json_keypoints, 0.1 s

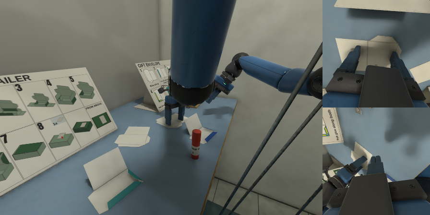R 533 -86 90, 22 50 -84, -34 -77 -55, 0. L 514 101 15, -1 4 -100, -43 90 4, 75. Base. Camera -87 327 321, 90 -24 -35, -26 -96 -2
{"right": {"points": [506.7, -146.7, 190.4, 536.5, -78.8, 95.5, 529.8, -94.1, 84.5]}, "left": {"points": [515.6, 96.1, 134.7, 493.6, 144.0, 16.8, 534.6, 57.8, 12.8]}, "base": [0.0, 0.0, 0.000]}

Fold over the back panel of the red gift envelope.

{"right": {"points": [507.5, -146.9, 190.0, 538.0, -77.0, 96.5, 529.6, -96.1, 82.8]}, "left": {"points": [513.2, 74.1, 132.3, 489.2, 123.0, 15.1, 531.9, 37.1, 9.9]}, "base": [0.1, -0.1, 0.000]}
